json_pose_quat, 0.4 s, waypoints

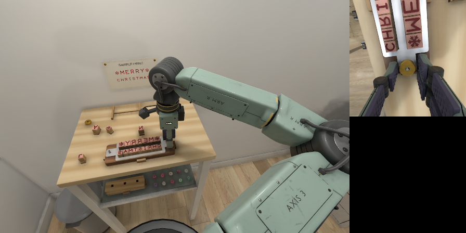R 582 -63 45, 0 0 -100, 99 -12 0, 30. Base. Camera 237 -16 476, 72 -14 -68, -19 -98 0
{"arm": {"position": [0.582, -0.063, 0.045], "rotation": [0.000, 0.750, 0.662, 0.001], "gripper": 0.030}, "base": [0.000, 0.000, 0.000]}

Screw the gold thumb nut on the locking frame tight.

{"arm": {"position": [0.582, -0.062, 0.045], "rotation": [0.000, 0.720, 0.694, 0.001]}}
